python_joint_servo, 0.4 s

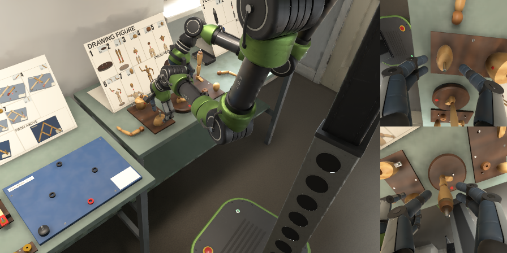R joints -8 8 90 31 -77 121, 536 -109 136, -2 -5 -100, -42 -90 5, 46, tips 0 -32 146, 12 31 147, -12 31 146. L joints -26 5 80 -13 -47 -159, 520 30 60, -1 0 -100, 98 -18 -1, 58, tips 0 38 145, 12 -37 147, -12 -37 147. Torso joints 740. Base. Camera -132 820 990, 39 -60 -70, -81 -59 6
right.servo_j([-0.138, 0.134, 1.570, 0.540, -1.347, 2.119])
right.gripper.move(0.046)
right.move_thumb(0.000, -0.032, 0.146)
right.move_index(0.012, 0.031, 0.147)
right.move_middle(-0.012, 0.031, 0.146)
left.servo_j([-0.447, 0.093, 1.391, -0.228, -0.821, -2.777])
left.gripper.move(0.058)
left.move_thumb(0.000, 0.038, 0.145)
left.move_index(0.012, -0.037, 0.147)
left.move_middle(-0.012, -0.037, 0.147)
torso.move(0.740)
base.move(0.000, 0.000, 0.000)

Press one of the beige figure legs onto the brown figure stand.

right.servo_j([-0.094, 0.170, 1.560, 0.676, -1.549, 1.838])
left.gripper.move(0.059)
left.move_index(0.012, -0.038, 0.146)
left.move_middle(-0.012, -0.038, 0.146)
